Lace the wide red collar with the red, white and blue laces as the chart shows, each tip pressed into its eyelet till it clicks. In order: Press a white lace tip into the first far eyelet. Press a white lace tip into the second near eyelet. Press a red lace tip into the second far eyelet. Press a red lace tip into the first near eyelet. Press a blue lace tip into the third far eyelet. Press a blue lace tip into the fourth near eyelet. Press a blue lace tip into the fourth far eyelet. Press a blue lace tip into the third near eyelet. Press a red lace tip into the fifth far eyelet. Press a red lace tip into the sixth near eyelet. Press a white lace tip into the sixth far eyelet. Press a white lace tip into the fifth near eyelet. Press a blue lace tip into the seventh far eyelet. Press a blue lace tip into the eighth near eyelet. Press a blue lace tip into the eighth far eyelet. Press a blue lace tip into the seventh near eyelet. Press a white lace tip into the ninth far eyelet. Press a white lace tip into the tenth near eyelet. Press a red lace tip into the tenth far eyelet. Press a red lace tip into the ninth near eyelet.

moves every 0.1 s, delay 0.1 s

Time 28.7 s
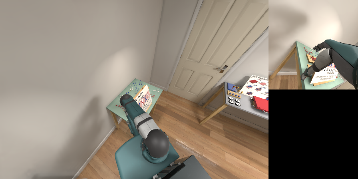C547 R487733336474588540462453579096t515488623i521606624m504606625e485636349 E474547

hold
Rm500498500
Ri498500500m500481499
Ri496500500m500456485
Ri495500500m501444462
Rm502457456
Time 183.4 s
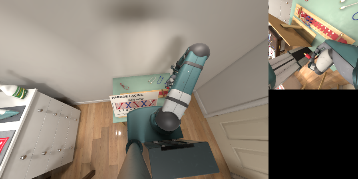C563 R577676342478505403470595511000t518535606i520548608m506545563e575579338 E494563

R500501531482523472500
R501508520482524471500
R499516510482523471500
R482525501482519470500
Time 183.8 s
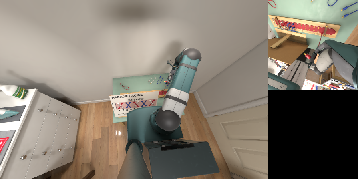C563 R575677356447496415512599488000t518535606i520548608m506545563e575590342 E494563

R463531495483514470500
R449529492484510468500
R444524491485507467500
R444524491487505466500
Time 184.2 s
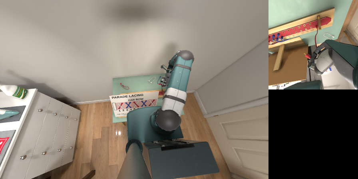C563 R561689356429505430546579459000t518535606i520548608m506545563e567594346 E494563

R446527492489503466500
R449533493491503465500
R453539493493502464500t500506497i501493495
R459546495496503464500t500505498i501494496
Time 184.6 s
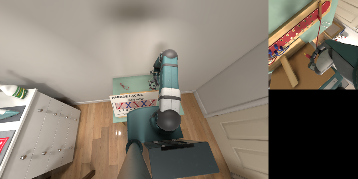C563 R539701352434528430574539445000t518535606i520548608m506545563e548599352 E494563

R467549498498503466500t500506497i501493495
R480542499499502478500t500507497
R492530500500501491500t500505498i501494496
R499515500m500500501
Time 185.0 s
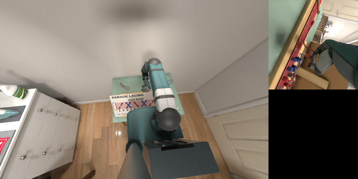C563 R525721351450551430581501442000t518535606i520548608m506545563e531617353 E494563

Rt500506497i501493495
hold
R501500501t500504498i500495496
Rt500503499i501496497
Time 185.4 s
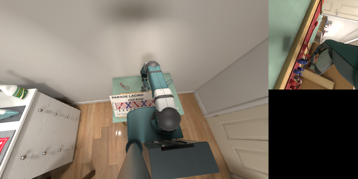C563 R524725351451552430581500442000t518535606i520548608m506545564e531621352 E494563

Ri501496497m500500501
hold
hold
Rm500500501
